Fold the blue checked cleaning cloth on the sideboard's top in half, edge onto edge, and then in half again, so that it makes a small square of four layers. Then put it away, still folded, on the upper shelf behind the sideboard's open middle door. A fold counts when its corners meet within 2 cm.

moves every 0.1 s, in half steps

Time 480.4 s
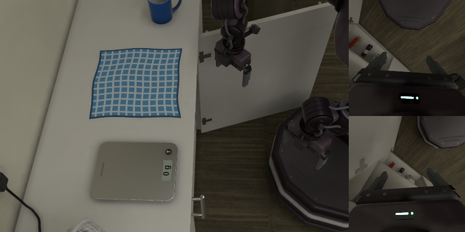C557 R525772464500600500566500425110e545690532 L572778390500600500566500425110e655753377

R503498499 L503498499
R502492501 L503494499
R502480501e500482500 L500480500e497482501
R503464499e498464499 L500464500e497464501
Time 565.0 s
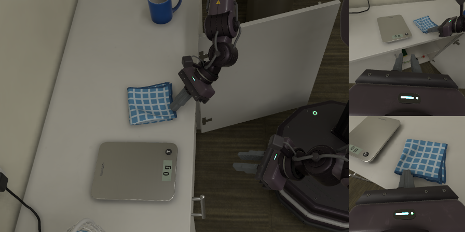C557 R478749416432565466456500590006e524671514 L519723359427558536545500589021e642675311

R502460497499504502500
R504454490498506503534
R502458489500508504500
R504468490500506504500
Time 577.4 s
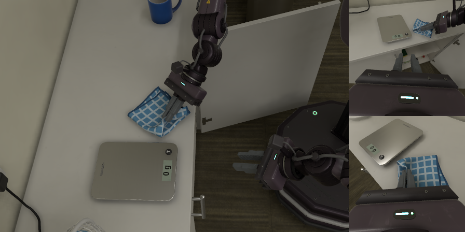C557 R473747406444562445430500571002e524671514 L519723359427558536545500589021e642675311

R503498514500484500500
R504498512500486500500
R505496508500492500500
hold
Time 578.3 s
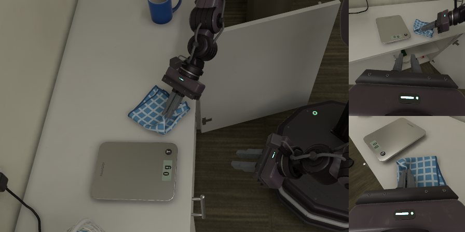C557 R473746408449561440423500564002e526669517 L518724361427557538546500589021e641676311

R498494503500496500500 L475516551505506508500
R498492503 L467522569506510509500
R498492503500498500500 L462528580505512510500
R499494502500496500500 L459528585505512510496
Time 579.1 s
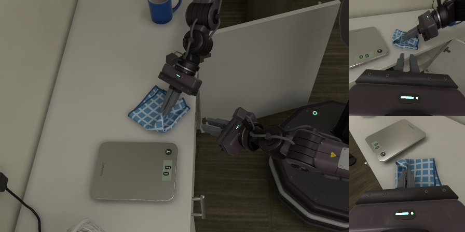C557 R472744409452562437420500561002e527667518 L500736395428543554560500580014e619690324

R498492503500498500500 L465526560
R498492503500496500500 L467526545502502504500
L467526538
R499494502499498502500 L469526535500500500500
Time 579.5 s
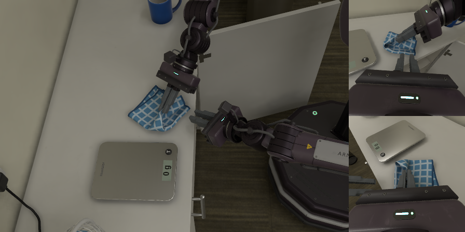C557 R471743410453561436419500559002e528667519 L492742406428540556562500579014e610695334

R499492502499496502500 L473522528
R501494503500496500500 L480518521
L490510513
hold
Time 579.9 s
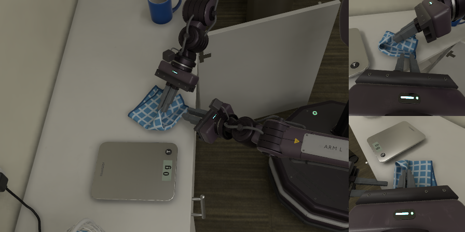C557 R471743411454561435418500558002e528666519 L488746410428541556562500579014e605697340

hold
hold
L491498511
R502498501 L478500520
L477506521
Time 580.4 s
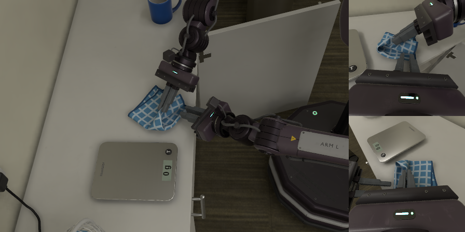C557 R471743410454561435418500558002e528666519 L486746412428540556562500579014e603696343

L486512515
L495514508
L499516502
L502510501500502500497
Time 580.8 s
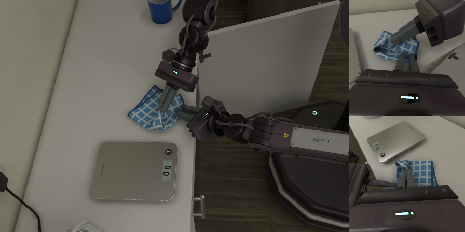C557 R471743411454561435418500558002e528666519 L483749414428540556562500579014e601698348

L503504499498502499508
L503504499498500499500
hold
hold
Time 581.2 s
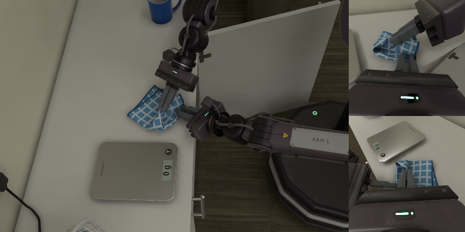C557 R471743411454561435418500558002e528666519 L483749414428540557562500578012e601698348

hold
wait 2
R502498504500494500500
R502496508500490500500
R500496512500488500500
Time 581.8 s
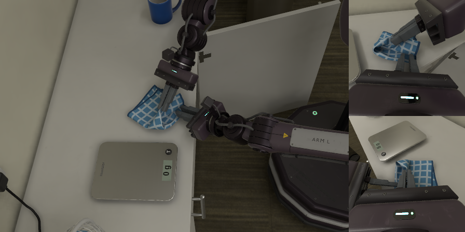C557 R471743411457561434416500554002e529666520 L483749414428540557562500578012e601698348

R502498513500488500500
R502498513500488500500
R501498510500488500500
R501498506
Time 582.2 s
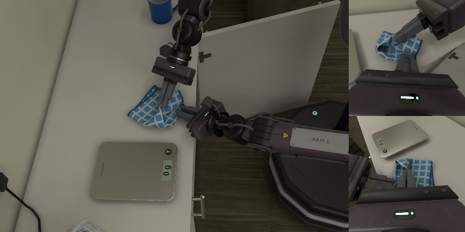C557 R471742414463561430412500547002e530665521 L483749414428540557562500578012e601698348

R502498504
hold
hold
hold
R505502503502502501500 L504508498
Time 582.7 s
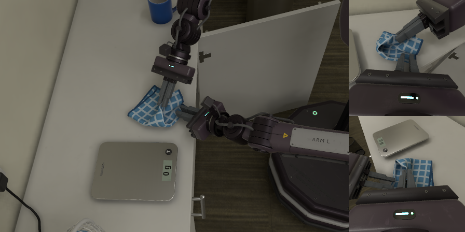C557 R471742414464561430411500546002e530664521 L483749414428540557562500578012e601698348

R508506505502504501500 L504512498499500497500
R512506500500510500500
R509504494500512500500 L505510496
R507504493500508500500 L511498490
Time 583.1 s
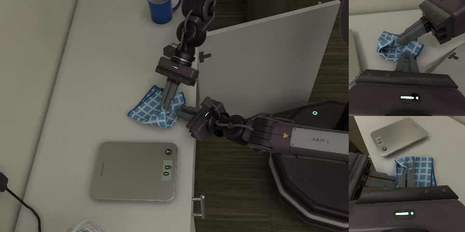C557 R472744414459562433414500552002e530665521 L483749414428540557562500578012e601698348

L519484484
L532468471498498496500
L543458461496496495504
L556456448494494494500
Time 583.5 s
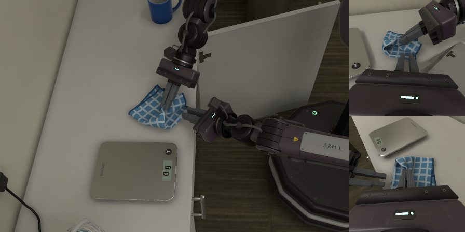C557 R473744414458562433415500553002e530665521 L489744408428543555561500579012e606695338

R502496501 L564454439494492491505
L561456425494492491500
L555460416495492492500
L551464411497490493500
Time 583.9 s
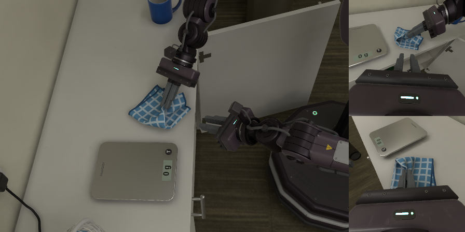C557 R472744414458562433415500553002e530665521 L502735392428550548555500583017e618688324

L549466410497490493503
L549468410495490492500
L549466410495490492500
L546468415497492493500
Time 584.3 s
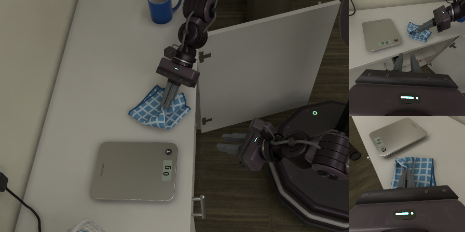C557 R472744414458562433415500553002e530665521 L512728373427555541548500587020e632681315

L540472424496492495500
L531478442498494496500
L522484462499496497503
L513494480
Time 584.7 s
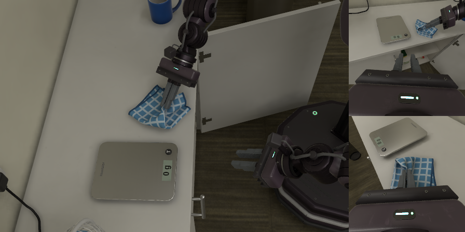C557 R472744414458562433415500553002e530665521 L519723360427557536544500590020e641677311

hold
L502498501
L502498501
hold
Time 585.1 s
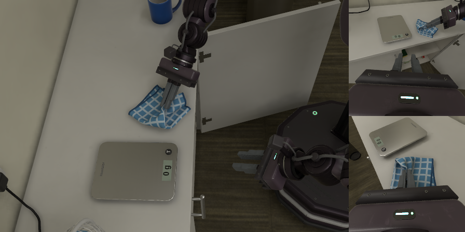C557 R472744414458562433415500553002e530665521 L519723359427558536544500590023e642676311

hold
R503482499
R500464500
R496452502500498500500
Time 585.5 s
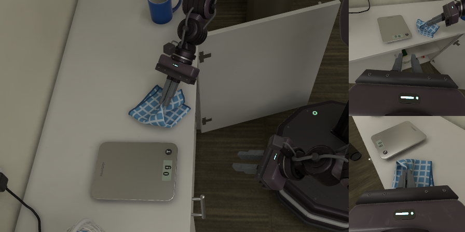C557 R472739414459562433415500553002e531664522 L519723359427558536544500590023e642676311

R492444505500494500500
R488440509500490500500
R485440512500486500500
R486442515500480500500
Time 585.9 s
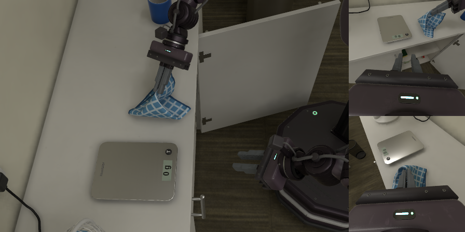C557 R469727416465562430411500545002e534661525 L519723359427558536544500590023e642676311

R486446515500476500500
R486452515502472501500
R486460515502468501500
R488472511500466500500
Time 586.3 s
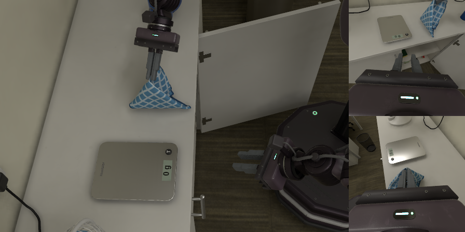C557 R465717420481562424403499524002e534660525 L519723359427558536544500590023e642677311

R489484510500466500500
R490492508500466500500
R490496508500466500500
R490500508500466500500
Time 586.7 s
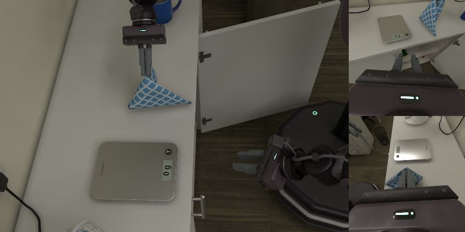C557 R463716422501562421400500498002e528663520 L519723359427558536544500590023e642676311

R490500508500468500500
R493500507500472500500
R497498505502476501500e462502448
R501498503502486501500
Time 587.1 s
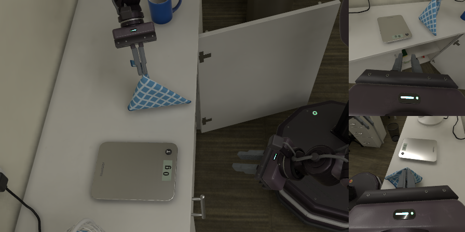C557 R460716423517562423402500479002e520666509 L519723359427558536544500590023e642677311

hold
hold
hold
hold
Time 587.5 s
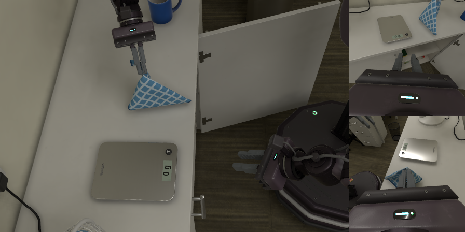C557 R461716423517562423402500478002e519666508 L519723359427558536544500590023e642677311

hold
R503498499
hold
hold
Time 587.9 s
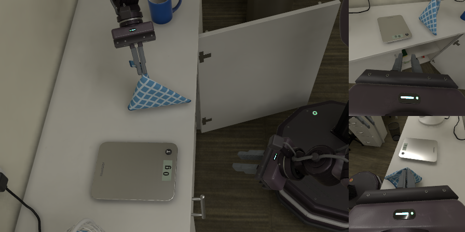C557 R460717423517562423402500478002e519666508 L519723359427558536544500590023e642677311

hold
hold
hold
hold
hold
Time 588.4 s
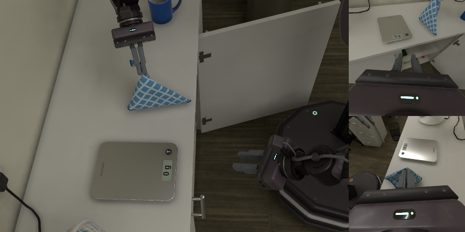C557 R460717423517562423402500478002e519666508 L519723359427558536544500590023e642677311

R503514499500512500500
R504528500500524500500
R509532496499530502500
R514530490499534502500
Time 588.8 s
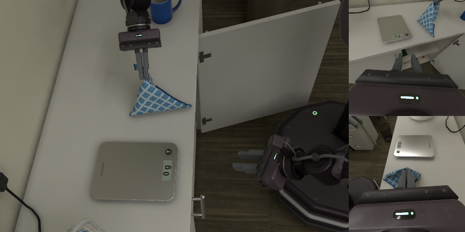C557 R461723423503562422400499496002e525666515 L519723359427558536544500590023e642677311

R518528483498536499500
R520526479498534499500
R520526479499532502500
R521526482499528502500
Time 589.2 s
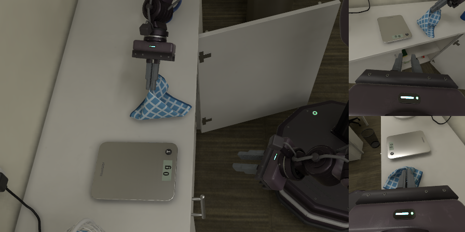C557 R465729418484562423402500521002e530663522 L519723359427558536544500590023e642677311

R522526483500524500500
R522526483500522500500
R519524484500522500500
R517520487500518500500
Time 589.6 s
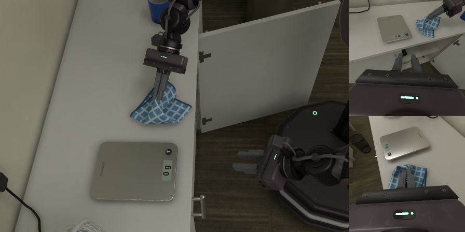C557 R469735415471562427407500537002e531663522 L519723359427558536544500590023e642677311

R511510493500510500500
hold
hold
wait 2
L495504516502502501497
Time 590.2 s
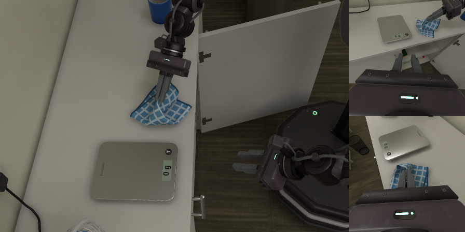C557 R470736414469562428408500539002e531663522 L519723359427558536544500590023e642677311

L486510534502504504496e474508507
L473518554503508507500e458516514
L466522570504510509500e450526520
L462526584505512510500
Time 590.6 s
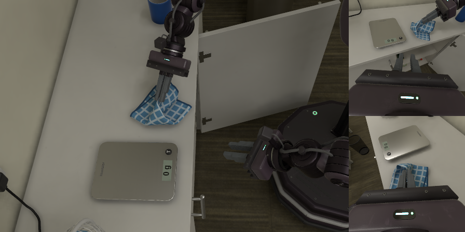C557 R470736414469562428408500539002e531663522 L513727370427554542549500587019e634680314

L458528590505512510495
L457528588507512511500
L457528588507512511500
L460528586505512510500
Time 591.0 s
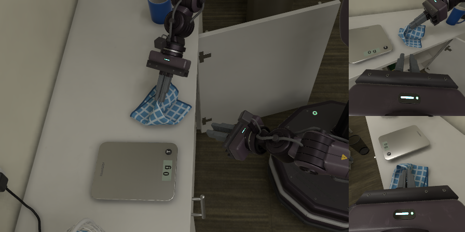C557 R470736414469562428408500539002e531663522 L503734390427546551557500582014e621688322

L461526582506510509500
L460526567506506506500
L458526552501502503497
L459528543499500502497
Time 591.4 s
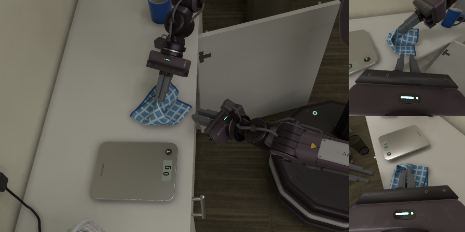C557 R470736414469562428408500539002e531663522 L494740405428541556562500579014e610694333

L460526538
L467524531500500500497
L476520523
L487518513
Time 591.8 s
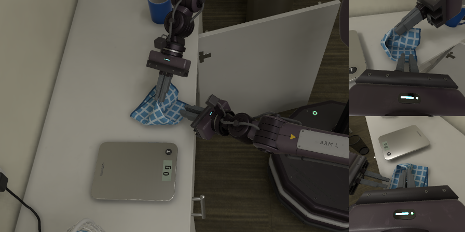C557 R470736414469562428408500539002e531663522 L486746412429541557562500578011e603696343

L495518508
L498518503
R504500500499502502500 L499518502
R509504496499504502500 L500510500
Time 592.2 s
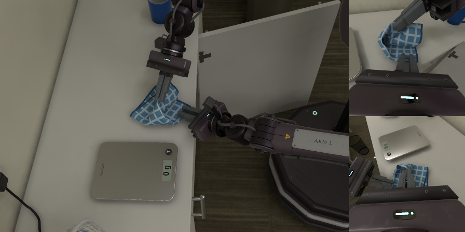C557 R470736414469561427408500539002e531663522 L484749414428541557562500579011e601698346

R516510493500506500500
R518514490500508500500
R518516490500508500500
R515514491500508500500
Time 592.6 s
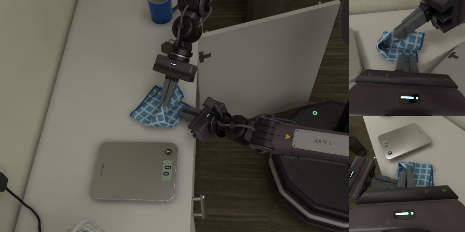C557 R473739412465561429410500544002e531664522 L484749414428540557562500579011e601698346

R512512491500508500500 L506504499
R509508494 L513494494
R505504496 L522480483498500499503
L536466468499498497500
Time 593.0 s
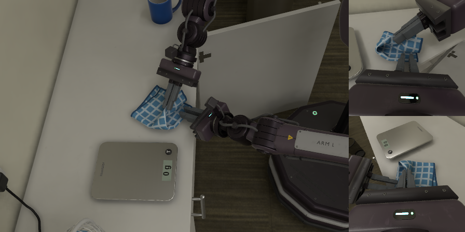C557 R474741411463561430412500547002e530665521 L486748412428541556562500579011e603697343

L547458459496496495505
R506500499 L556454448494494494500
R506502499500502500500 L562452438495492492500
R507506497500504500500 L558456425495492492500
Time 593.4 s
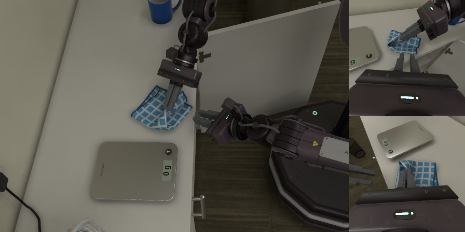C557 R475742410463561430412500548002e530665521 L498739401428546551558500582016e614692329

R505506496 L551462419495492492503
R505508496500504500500 L547466414495490492500
R506508494500504500500 L546464411495490492500
R508508495499504502500 L546466411497490493500
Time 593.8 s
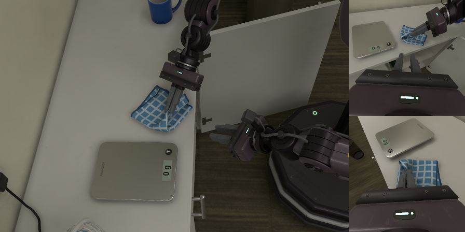C557 R476744409461561432413500550002e529666520 L508731382427552544552500586019e626684318

R507508497501504503500 L545466413497490493500
R505508496 L542468418497492493500
R505508496500504500500 L537470426496494495503
R506510499 L529478445498494496500
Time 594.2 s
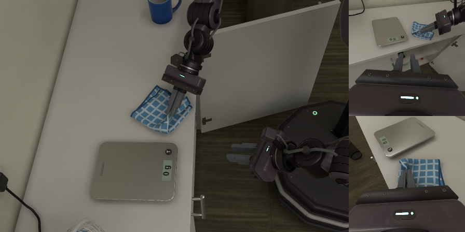C557 R477746408459561433415500552002e528667519 L517724364426556538546500589019e639678312

R506508499500502500500 L521486463498496496500
R504504498500502500500 L511492483
L503496495
hold
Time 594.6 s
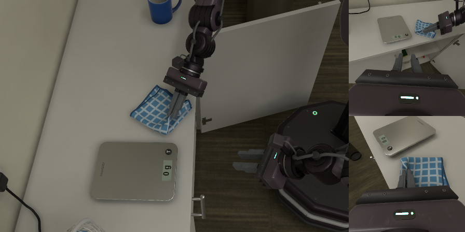C557 R477747408458561433415500553002e527668518 L519722359427558536544500590022e642676311

hold
R502496501
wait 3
R503498499500500500518
hold
hold
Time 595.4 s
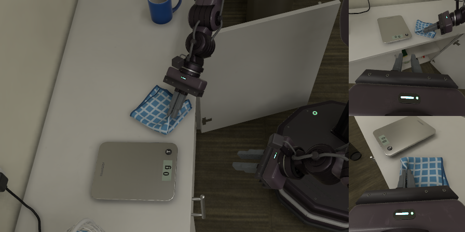C557 R477747408458561433415500553002e527668518 L519722359427558536544500590022e642676311

hold
hold
hold
hold
hold
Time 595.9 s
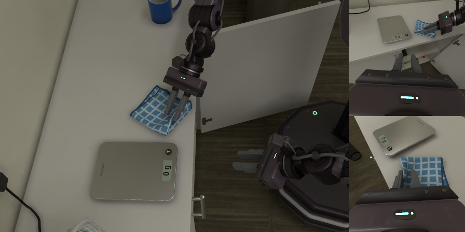C557 R477747408458561433415500553020e527668518 L519722359427558536544500590022e642676311

R502490501
R502472504500502500500
R503460514500504500505
R502456527500506500500
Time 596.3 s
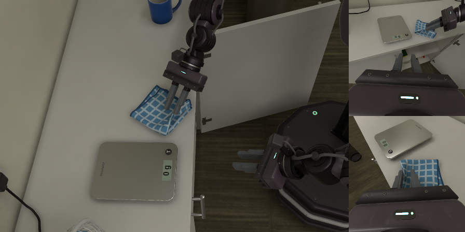C557 R477741410457561434416500555020e529666520 L519722359427558536544500590022e642676311

R498464546502506501507
R496480563500508500500
R492492573500510500509
R491496575500510500500
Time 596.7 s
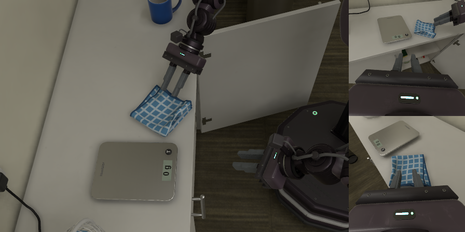C557 R476738424452562437420500560029e537658527 L519722359427558536544500590022e642676311

R493494564500508500500
R495494549500506500500
R500496531
R502498513
